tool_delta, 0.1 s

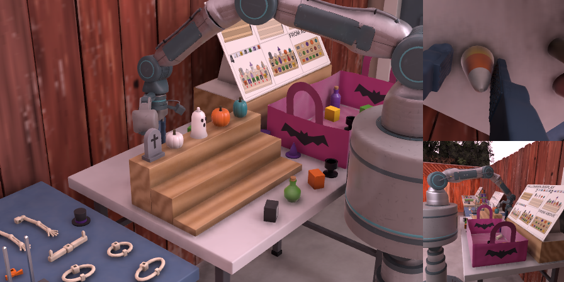R -169 835 1655, -3 98 -17, -20 -18 -96, 48. Base. Camera 861, 0 43 90, 100 1 0

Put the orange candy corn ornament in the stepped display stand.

R500500501500500500500 B500500500
